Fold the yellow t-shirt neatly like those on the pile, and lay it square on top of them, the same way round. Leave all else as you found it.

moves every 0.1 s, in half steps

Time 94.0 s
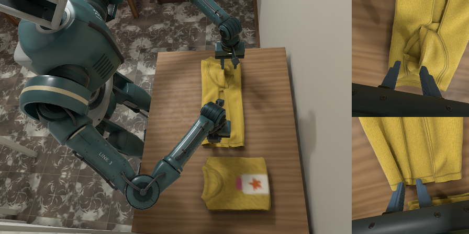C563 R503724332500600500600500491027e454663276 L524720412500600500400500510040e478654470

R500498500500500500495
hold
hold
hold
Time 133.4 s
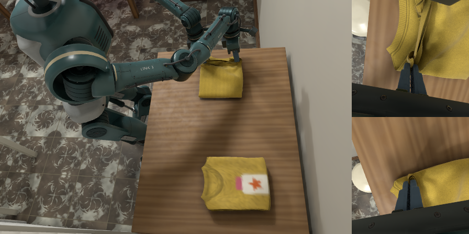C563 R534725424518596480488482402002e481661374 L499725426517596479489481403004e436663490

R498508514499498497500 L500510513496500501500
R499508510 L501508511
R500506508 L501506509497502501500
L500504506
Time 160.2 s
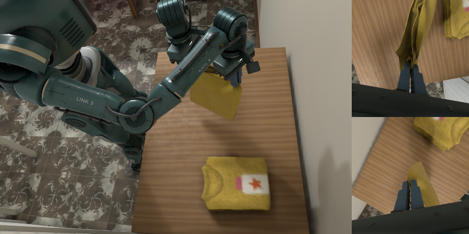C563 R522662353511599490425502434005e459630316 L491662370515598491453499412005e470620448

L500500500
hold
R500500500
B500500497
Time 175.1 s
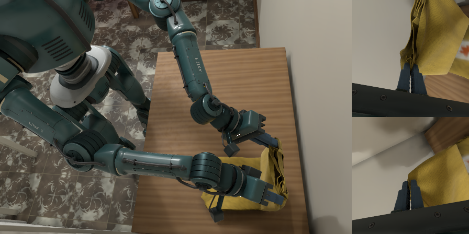C563 R539665269577561479450577539005e424637297 L542666304578558475442581506005e477618388

R509504499500498494500 L507504498498498493500
R511504497499498491500 L507504498500498492500
R513506500499496489500 L506506500501496490500
R513512500499496489500 L508508502499496489500
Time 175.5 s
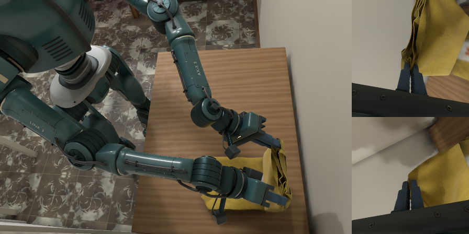C563 R542667269581556481453580538005e424637298 L544667304581553476446584504005e475620386

R513512500499496489500 L508512500499496489500
R511514499499496489500 L508512500497496489500
R507516498499496489500 L504516499499496489500
R504522499499498489500 L503520499499498489500
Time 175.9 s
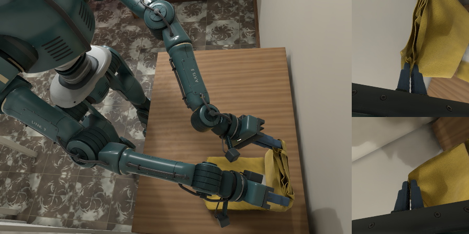C563 R544670268585550483458584536005e425638300 L545669304586547478452588502005e472624384

R502528501499500489500 L502526501499500489500
R502532501499500491500 L502530501499500489500
R498530499500502494500 L500530500
R494528500501502498500 L496530501501502498500
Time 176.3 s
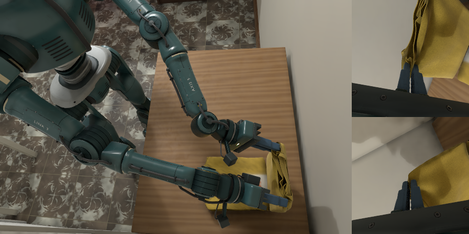C563 R544676269588544482464586536005e425641302 L546675304589541478458591501005e467629381

R487528500501502503500 L491528501501502503500
R483526501501502504500 L485526502500502506500
R477526501500502506500 L479526500500502508500
R473528500500502508500 L479526502500502506500
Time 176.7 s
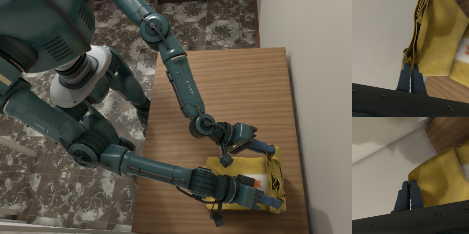C563 R541681269586547481461585536005e422646301 L543681304587544477455589502005e468631382

R474526502500502508500 L478528504501502509500
R474526502500502508500e478520485 L476528503501502509500
R474526502501502509500 L476526503501502509500e510496507
R472526502501502509500 L472526502500502508500
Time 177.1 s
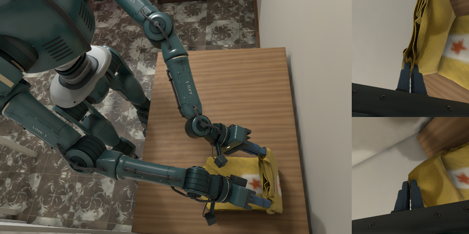C563 R535687269583552480457582537005e417650298 L538687305584549476450586503005e470632384

R472526504502502507500 L472522502500502508500
R472522502500502506500 L472524504501502509500
R472522502500502506500 L474522502502502507500
R472520502500502506500 L475522500500502506500
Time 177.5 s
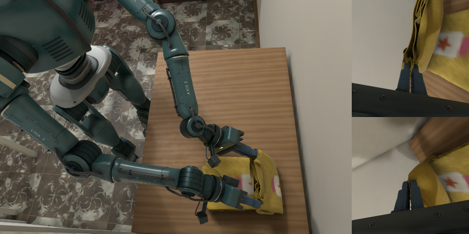C563 R529692270580557479453580538005e412655297 L532692305580554475445584505005e472632386

R476518503500500506500 L477518501500500506500
R478516504500500506500 L479516502500500506500
R480514502 L482514503
R483512501501502503500 L485512502501502503500
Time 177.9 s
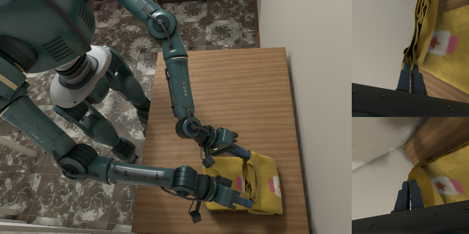C563 R524695270577560479450578538005e408658296 L528695306578557475442581504005e472633387

R489506501 L491508501501502503500
R496502499499500502500
hold
hold
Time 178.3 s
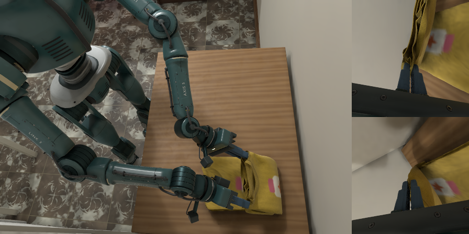C563 R523696270577561479449577539005e407658296 L526696306577558474441581505005e473633388

hold
hold
R493502502 L494500500
R487504502501500503500 L485504502499500502500
R479508502 L479506502
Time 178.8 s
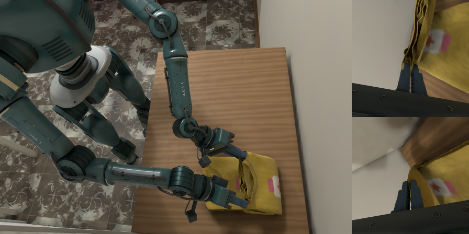C563 R521697271576562479449576539005e406659295 L525697306577558474441580505005e473633388

R477508501501500503500 L476508503501498504500
R472514502501500504500 L474512504
R470514503501500504500 L470516503501500504500
R468516502501500504500 L468518502501500504500
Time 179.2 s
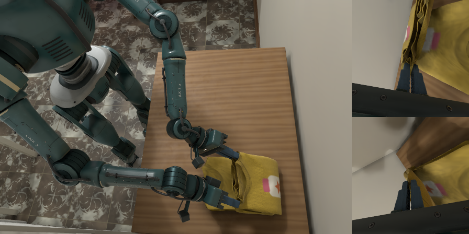C563 R515699271574564479447575539005e401662294 L519699307576561475439579505005e473634388

R467520504501500504500 L468520502500500506500
R468520502501500504500e474508490 L467522504502500507500
R470522503500500506500 L469524505
R472524502 L472522502501500504500
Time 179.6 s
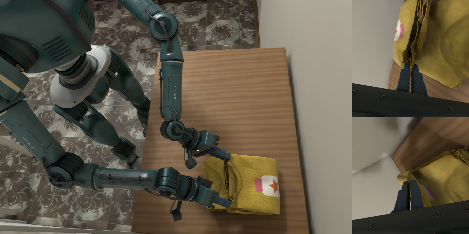C563 R509704272572566480444573539005e395664292 L512704307573563475436577506005e472636389

R474526502501500504500 L472524502501500504500
R479522502501500504500 L477522501501500504500
R481520500 L480522502501500504500
R485518500501500503500 L485518502
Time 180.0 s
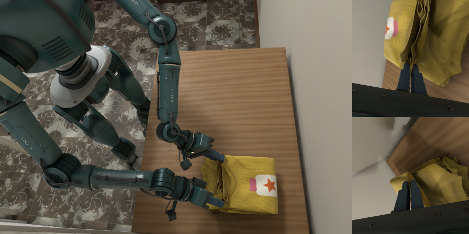C563 R504708272571568480442571540005e392666292 L508708308571566476434575506005e471638388

R487516500 L487516500499500502500
R493510502499502502500 Le497500497
L497502501
hold
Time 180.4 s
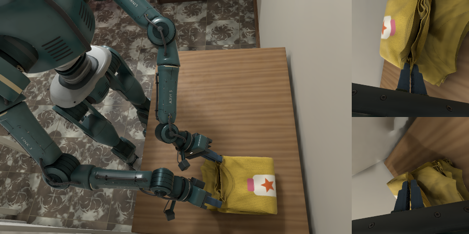C563 R503710272570569479442571540005e390667293 L506710308571566475433574506005e470639388

hold
hold
R496500501 L497502501
R490500499 L493504502
R485504500501498498500 L487506502
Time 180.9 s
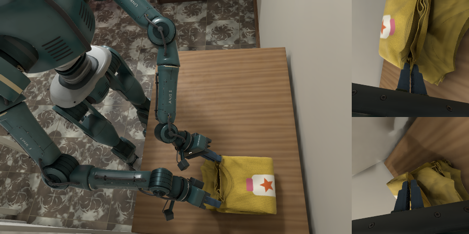C563 R502710272570568479442571540005e389667292 L505710308571566475433574506005e470639388

R485506502 L485508502501500498500
R482510503 L483510501
R485508502501500498500 L482510503501500498500
R485512502 L482512503
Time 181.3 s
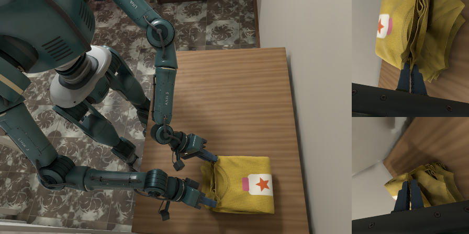C563 R499712273571567480443572540005e386668292 L502712309572565476434575506005e469640388

R487514502499500497500 L484514503501500498500
R489512503 L489512501
R491512501 L492510500
L494510500
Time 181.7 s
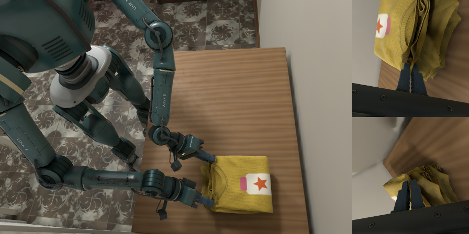C563 R497713273573566480444573539005e383670293 L501714309574563476436577506005e467642387

R498508499 L494510500499502502500
hold
hold
L496506501
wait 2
R496504499 L494504500
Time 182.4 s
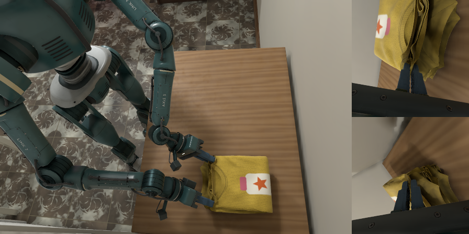C563 R497713273573566480444573539005e383670293 L500714309574563475437577506005e467642387

R494504498 L492502500501500504500
R492504498 L490500499
R494502498501502503506 L492498500501500504506
R494502498 L492496500
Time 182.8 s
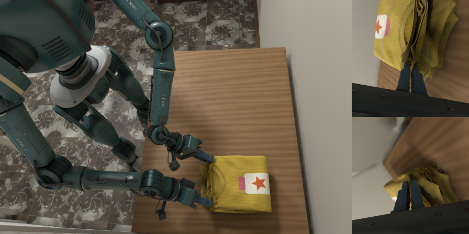C563 R496713273572566480444573539006e382670293 L499714309573564475435576506005e468642388

R494502498501502504514 L494496500501500503514
R496498499501500503504 L496496501500500500505
L498494499500500500512
R500498500500500500504 L500494500
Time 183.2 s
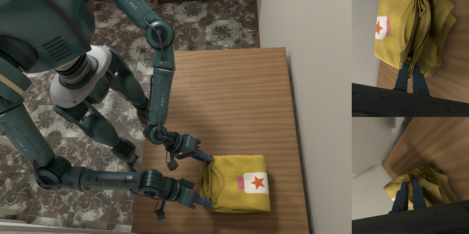C563 R495713273571567480443572540010e382670292 L498713309572564475435576506015e468641388

R500494500500500500510 L498496499499500502505
R494496500499500502500e494496492 L496498501
R489498501e490496491 L490498499
R481498500499500502500 L481498500501500503500
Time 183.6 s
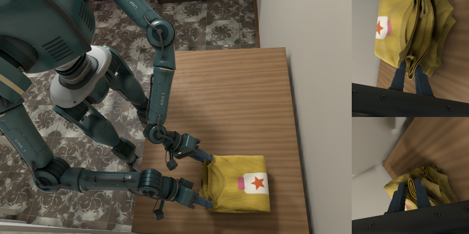C563 R494712273571567480443572540020e381669291 L497712309572565475434575506020e469641388

R470498501501500503500 L470498501e499492496
R463498503501500503500 L465498504501500503500
R465498504501500503503 L463498503501500504504
R467498504501500504500 L467498504
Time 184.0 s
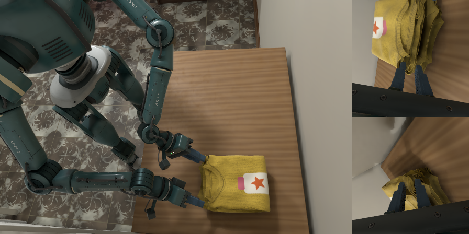C563 R488712274570569480442571540023e374669290 L490712309570567476433574507020e469640387

R472496504501500504503 L472496504501500504506
R475492505500500506500 L474492504501500504500
R478488504500500506500 L480486504500500506500
R480484502500500506500 L482484505500500506500
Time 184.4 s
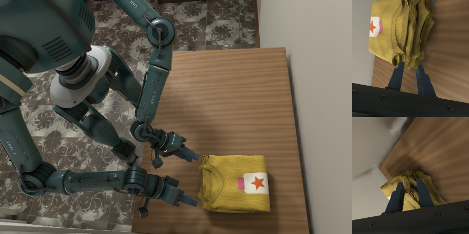C563 R482710274567572480439568540026e370669288 L484710310568569476430571507026e470639388

R484482503500500506504 L484482503500500506504
R487482502500500506500 L487484502
R489484501 L491486501501500504500
R494492500 L494492500
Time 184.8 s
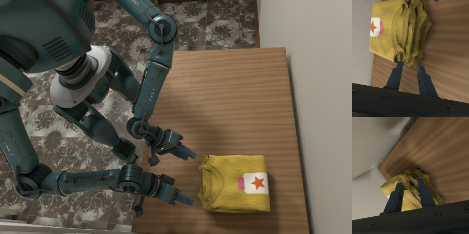C563 R479707275564574480436566540030e369667286 L482707311565572476427568507030e471638389

hold
hold
R500500500
R500498500500500500497 L500500500500500500497
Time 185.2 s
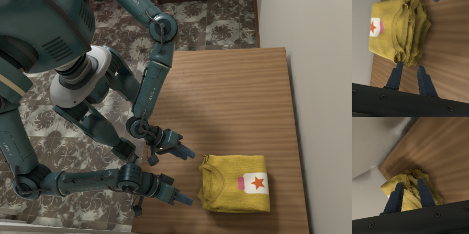C563 R479706275564574480436566540029e368667286 L481706311565572476427568507029e472637389

R506496500500500500507 L506496500
R513492500499500502495 L513492500500500500496
R516488501 L519488500
R518488502501500503494e523492495 L519488500499500502494
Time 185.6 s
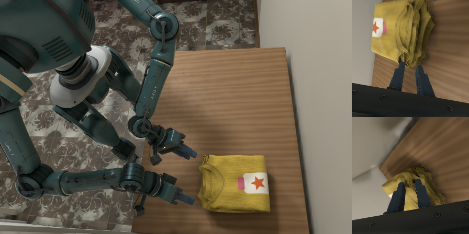C563 R481704275563575480436565540018e371667286 L484704311565572476427568507019e473636389

R521488500 L521490500
R523488501499500502494 L523490501499500502494
R523490501 L525490500
R525490500499500502497 L527492500500498500497
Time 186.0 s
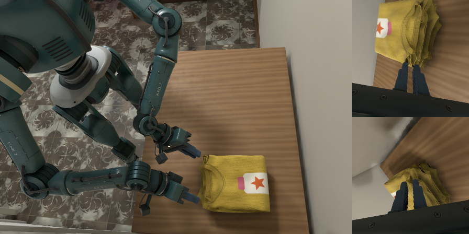C563 R486702275563575480435564540007e376666286 L489702311564573476426567507007e475635391

R527494500 L528496498501498503500e506488502
R530498499501500503500 L528500498
R530504499501500504500 L532502498499500502500
R533504496499500504493 L534504498499500502494
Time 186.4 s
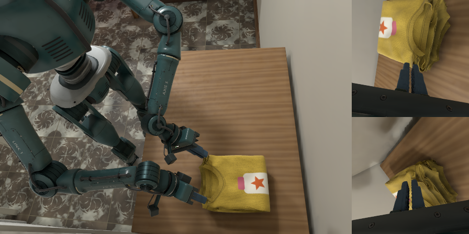C563 R492702275561577480433563541003e383665287 L495702310563574476425566506002e476634391

R530506497 L530506499501500504500
R524508497501500503500 L523510499
R515512498 L515514498
R506516500 L506516500499500502500
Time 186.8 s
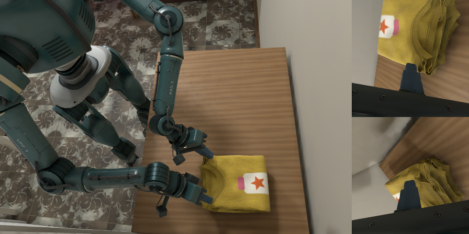C563 R497704274559578481432561541000e389664289 L500705310562575477424564507000e476634392

R500522500 L500520500
R498524499 L498524499
R500526500 L498526499
R500524500 L500522500
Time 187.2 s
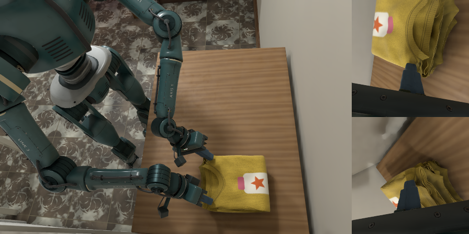C563 R497709274559578481433561541000e389666290 L500709310561576477423564507000e474637391

R497520501 L498518499
R493516502 L496516501
R491510501 L491510501
R492504500 L491506501
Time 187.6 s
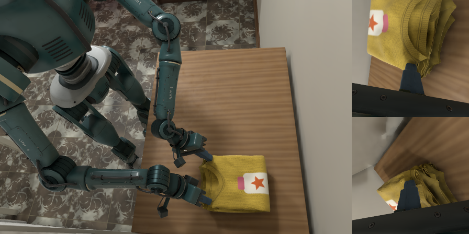C563 R495712274560578481433562541000e388667291 L498712310561576477423564507000e473639391

R492500500 L492500500
R489496501 L490496499
R491490501e491494489 L490490499
R492484500 L491484501
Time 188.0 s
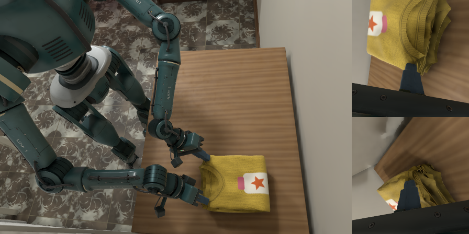C563 R494711275560578481433562541000e386667290 L496711310561576476423564507000e473639391

R494478500 L493478502
R492476500499500502514 L493474502500500500514
R492474500499500502506 L493474502500500500506e510480501
R489474501499500502509 L491476501500500500509
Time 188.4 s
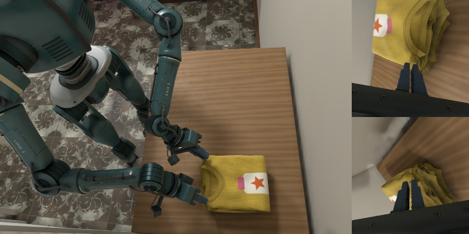C563 R492706275559578480432561541003e385665288 L495706311561576476423564507002e475636392

R486476504 L487478502501500503500
R482480505501500503506 L484478503501500503507
R482482505 L481480507501500503500
R481484507499500502503 L479484506499500502504
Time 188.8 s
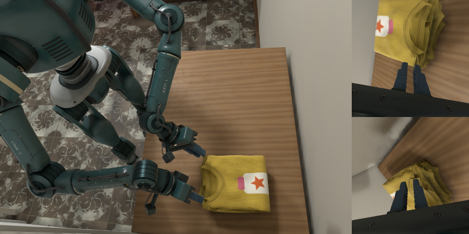C563 R488701276558579481431560541016e382665286 L491702312560577477422563507017e477633392

R481484507499500502500 L481484507499500502500
R481486507499500502503 L483486507499500502503
R483488507501500503500 L483488507501500503500
R487490507 L484490505
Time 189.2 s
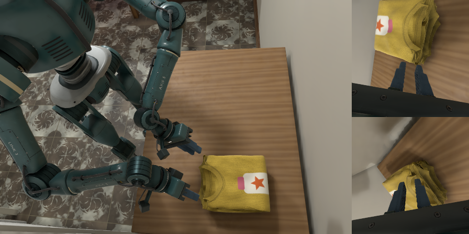C563 R485698277557580481431559541019e379664285 L488699313558578477421561507020e478632393

R493494502
hold
R500500500
hold
R499498502499500502505 L497498501500500500505
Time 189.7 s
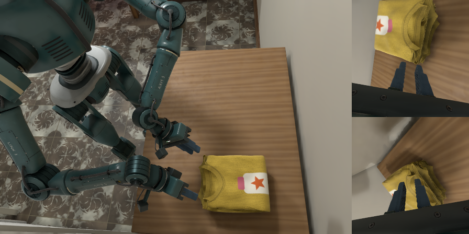C563 R484698277557580481430559541019e378664285 L487698313558578477421561507020e478632393

R496492505 L496494505499500502500
R496486511501500504509 L496486511501500504510
R493480515500500506500 L495478517500500506500
R493472521500500508511 L493472521500500508511
